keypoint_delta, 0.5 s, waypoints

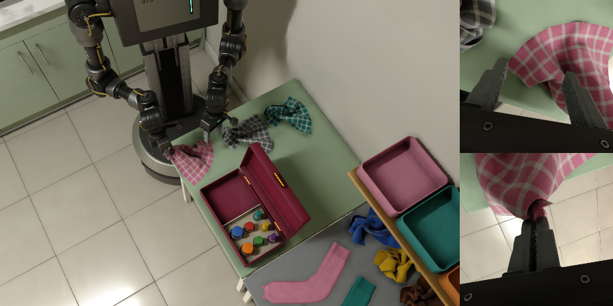R -195 1646 725, 17 96 -21, 46 -27 -84, 3. L -14 1639 800, -6 97 -25, -65 -23 -73, 60. Base. Camera 1753, 3 91 40, 100 -3 0

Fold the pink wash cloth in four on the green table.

R500500500502499496498501504 L477532495485514544517497511 B500500500
